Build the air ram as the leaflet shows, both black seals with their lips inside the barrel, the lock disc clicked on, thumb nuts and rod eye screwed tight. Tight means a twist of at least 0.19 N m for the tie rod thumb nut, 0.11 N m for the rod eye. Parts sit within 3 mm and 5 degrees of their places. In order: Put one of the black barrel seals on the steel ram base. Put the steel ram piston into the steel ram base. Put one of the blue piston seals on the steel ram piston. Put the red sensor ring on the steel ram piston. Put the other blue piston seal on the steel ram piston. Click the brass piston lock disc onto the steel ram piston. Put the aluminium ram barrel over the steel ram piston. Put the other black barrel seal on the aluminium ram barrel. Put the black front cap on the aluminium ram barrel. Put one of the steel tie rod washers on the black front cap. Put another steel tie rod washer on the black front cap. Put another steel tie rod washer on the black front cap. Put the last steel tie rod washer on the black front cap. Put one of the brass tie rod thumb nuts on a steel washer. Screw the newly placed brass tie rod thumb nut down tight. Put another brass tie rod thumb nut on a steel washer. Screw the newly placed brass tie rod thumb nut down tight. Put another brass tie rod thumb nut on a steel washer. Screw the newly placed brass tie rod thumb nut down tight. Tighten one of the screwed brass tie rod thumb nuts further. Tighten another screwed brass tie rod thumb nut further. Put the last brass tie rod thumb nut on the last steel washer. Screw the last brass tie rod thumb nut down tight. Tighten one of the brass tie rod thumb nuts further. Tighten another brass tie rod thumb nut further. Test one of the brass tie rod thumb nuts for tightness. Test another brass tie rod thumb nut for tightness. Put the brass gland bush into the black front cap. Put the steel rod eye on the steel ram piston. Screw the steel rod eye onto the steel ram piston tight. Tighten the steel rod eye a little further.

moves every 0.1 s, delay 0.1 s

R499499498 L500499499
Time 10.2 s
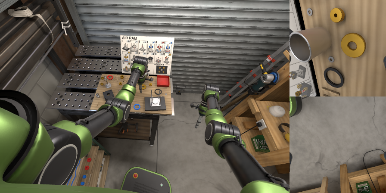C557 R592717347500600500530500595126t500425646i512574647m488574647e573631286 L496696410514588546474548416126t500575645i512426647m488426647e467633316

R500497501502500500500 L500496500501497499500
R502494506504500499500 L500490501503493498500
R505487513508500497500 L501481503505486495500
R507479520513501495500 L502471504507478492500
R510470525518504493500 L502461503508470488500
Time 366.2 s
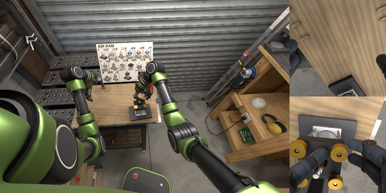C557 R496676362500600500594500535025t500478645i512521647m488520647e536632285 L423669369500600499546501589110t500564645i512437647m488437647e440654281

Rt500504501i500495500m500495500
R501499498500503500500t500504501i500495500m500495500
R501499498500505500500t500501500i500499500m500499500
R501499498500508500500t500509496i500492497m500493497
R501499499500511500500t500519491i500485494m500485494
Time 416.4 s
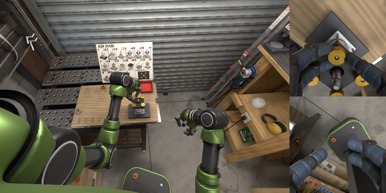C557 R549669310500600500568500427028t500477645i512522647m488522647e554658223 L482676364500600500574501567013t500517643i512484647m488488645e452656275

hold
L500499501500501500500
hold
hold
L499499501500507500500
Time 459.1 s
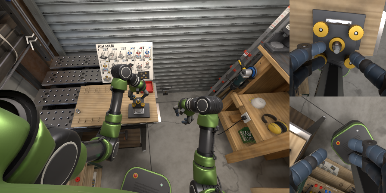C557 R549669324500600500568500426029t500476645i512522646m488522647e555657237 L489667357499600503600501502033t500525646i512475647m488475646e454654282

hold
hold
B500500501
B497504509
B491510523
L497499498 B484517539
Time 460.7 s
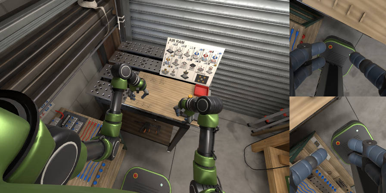C557 R550668325500600500568500426029t500476645i512522646m488522647e557657237 L490666357499600503600501502033t500525646i512475647m488475646e457654283

hold
hold
hold
hold
hold
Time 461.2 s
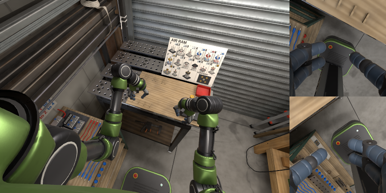C557 R548669324500600500568500426029t500476645i512522646m488522647e554657236 L488666357498600503600501502033t500525646i512475647m488475646e453654282

hold
hold
hold
R507496496500502500500 L500499507t500498499i500502499
R514491491500504500500 L497499516t500499499m500502500
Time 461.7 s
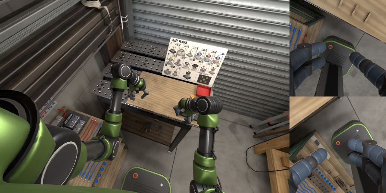C557 R549669324500600500568500426029t500476645i512522646m488522647e555657237 L489666357499600503600501502033t500525646i512475647m488475646e455654282

R527489482500508500500 L493504532500499500500t500499500
R538490476500512500500 L490512546499500500500
R548492471500516500500 L488522558499503499500
R553494469500519500500 L488529563499508499500
R554497468500520500500 L489532558499513499500
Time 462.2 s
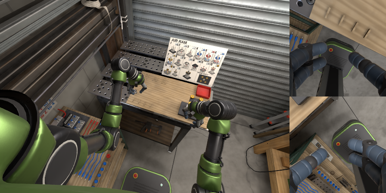C557 R561665317500600501558501418029t500476645i512522646m488522647e556657233 L486670372499600502600501501030t500524646i512477646m488477646e455650293

R553498469499521499500 L491531549500518500500
R552499469499521499500 L492529537500521500500
R552501468499521499500 L494527528501523500500
R553503467500521499500 L495526521500523500500
R553504468500519499500 L497525516500523500500
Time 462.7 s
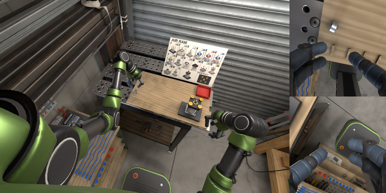C557 R583664304499600500530500405029t500476645i512522646m488522647e554658225 L482683392500600500597500476030t500524646i512477646m488477646e455640311

R548506471500516499500 L498522510500521500500
R541508476499513499500 L499519505500517499500
R530509482499509499500 L500512501500511499500
R519509488499506499500
R509506493
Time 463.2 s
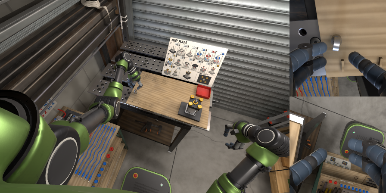C557 R602667293499600500507500400029t500476645i512522646m488522647e553658223 L481693397500600499586499450030t500524646i512477646m488477646e456632320

hold
hold
R500500499
hold
hold
hold
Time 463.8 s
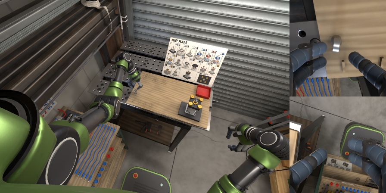C557 R605669291500600500505500400029t500476645i512522646m488522647e552658222 L481693397500600500586499448030t500524646i512477646m488477646e456632320

L499499499
R499499499 L498499499
hold
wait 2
L500502499501495501500
L500504498501489501500
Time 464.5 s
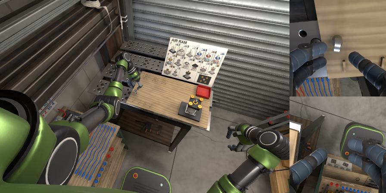C557 R605669291500600500505500400029t500476645i512522646m488522647e553658222 L481693397500600500586499449030t500524646i512477646m488477646e456632321

L499506498501484501500
L499507498501483500500
L498514498500487500500
L499519499
L500519499500497500500
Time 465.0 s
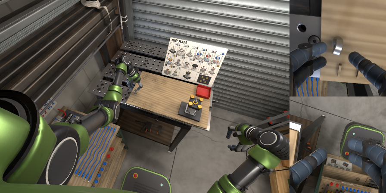C557 R605669291500600500505500400029t500476645i512522646m488522647e553658223 L481697397499600500594501467030t500524646i512477646m488477646e455635317

R500500500 L500515499
L500511499
L500508498
hold
hold
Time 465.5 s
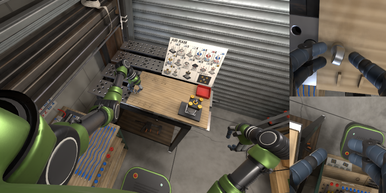C557 R605669292500600500505500400029t500476645i512522646m488522647e553658222 L481703397499600500595501469030t500524646i512477646m488477646e455635317

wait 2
Lt500495500i500504500m500504500
hold
Lt500495500i500504500m500505500
Lt500495500i500504500m500505500
Lt500495500i500504500m500504500
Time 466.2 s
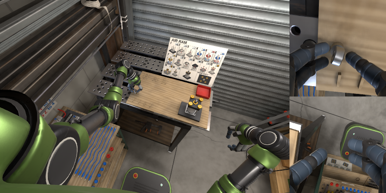C557 R605669292500600500505500400029t500476645i512522646m488522647e553658222 L481704397499600500595501469021t500519646i512481646m488481646e455635317

Lt500495500i500504500m500505500
Lt500495500i500504500m500505500
Lt500495500i500504500m500502500
Lt500501500i500504500m500499500
Li500504501
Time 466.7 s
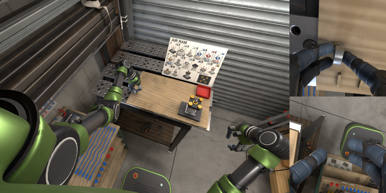C557 R605669292500600500505500400029t500476645i512522646m488522647e553658222 L481704397499600500595501469009t500512646i512486646m488486647e455635317

L499497499i500504501
L499494499t500499500i500501500m500501500
L501486498t500494498i500503498m500504499
L505475497t500490496i500505497m500507498
L515465493t500490496i500507497
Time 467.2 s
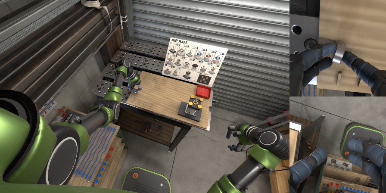C557 R605669292500600500505500400029t500476645i512522646m488522647e553658222 L481702397499600500595501469008t500513646i512489647m488486647e455635317

L529458486500499500500i500507497m500507498
L543457480t500492497i500508497m500508497
L553459476500498500500
L558464474t500492497i500509497m500508497
L561467473500498500500
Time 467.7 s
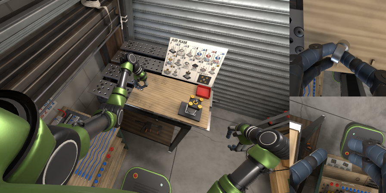C557 R605669292500600500505500400029t500476645i512522646m488522647e553658222 L496684390499600501595501470005t500510645i512490646m488488646e462639311

L563471472500498499500
L564474471500498499500
L564476471500497499500
L565477471
L565478471499498499500
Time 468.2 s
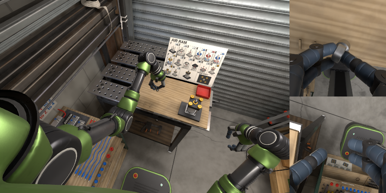C557 R605669292500600500505500400029t500476645i512522646m488522647e552658223 L521674380499600501596501473004t500511645i512490647m488489646e470640307

L566480470499498499500
L566482470500498499500
L566483470500498500500
L565485471500498500500
L564486471500498499500
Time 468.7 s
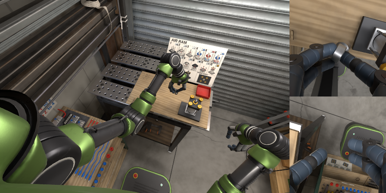C557 R605669292500600500505500400029t500476645i512522646m488522647e552658223 L549666367499600500597501476004t500510645i512490647m488489646e484636305

L559489473500498499500
L551492476
L539496481
L527500487
L515502492
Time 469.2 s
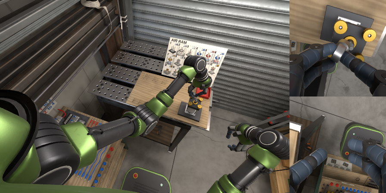C557 R605669292500600500505500400029t500476645i512522646m488522647e552658223 L574662357499600500598501478003t500510645i512490647m488489646e496629303

L506501496
hold
L499499499
hold
hold
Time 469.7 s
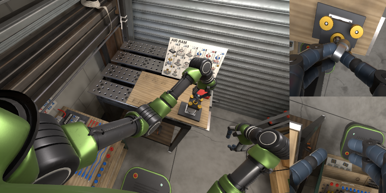C557 R605669292500600500505500400029t500476645i512522646m488522647e552658223 L578662355500600500598500478003t500510645i512490647m488490646e499628302

hold
hold
hold
L497499500
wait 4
L499500498501499501500
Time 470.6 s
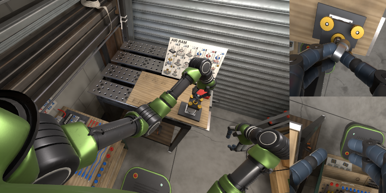C557 R605669292500600500505500400029t500476645i512522646m488522647e552658223 L578663355500600500598500478003t500510645i512490647m488490646e498628302

L499501498501499503500
L500502497501499504500
L500501498501500505500
L500501498501500505500
L499501498501500505500
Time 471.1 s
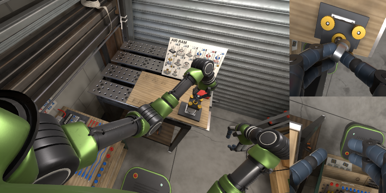C557 R605669292500600500505500400029t500476645i512522646m488522647e552658223 L578663355494600501598506479003t500510645i512490647m488490646e500627302

L499502497501500505500
L499504498501500504500
L498499500500500499500
Lt500492497i500509496
hold
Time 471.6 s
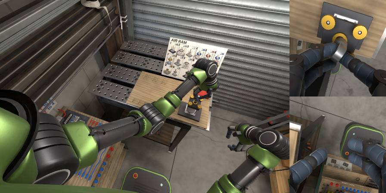C557 R605669292500600500505500400029t500476645i512522646m488522647e552658223 L578664355491600502597509479000t500508644i512491646m488492645e501626302

hold
hold
L499498498
hold
L498498497498500502500
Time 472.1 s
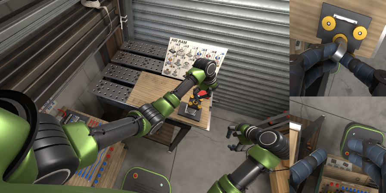C557 R605669292500600500505500400029t500476645i512522646m488522647e552658223 L578664354492600502597508479000t500508644i512492646m488492645e501626302

L498498496496500504500
L498498497
hold
L498501499
L498503499
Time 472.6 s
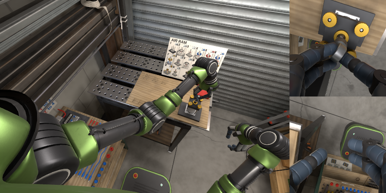C557 R605669292500600500505500400029t500476645i512522646m488522647e552658223 L578663354488599498597511479000t500508644i512492646m488492645e503624303

L498505499
L498505499
L498505499i500509496m500503499
L499504499
L499502499
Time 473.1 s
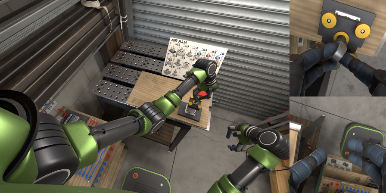C557 R605669292500600500505500400029t500476645i512522646m488522647e552658223 L578666354488599498597511479000t500508644i512492646m488492645e502625303

hold
hold
L498499499
hold
L498499498
L498500498
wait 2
L498501499
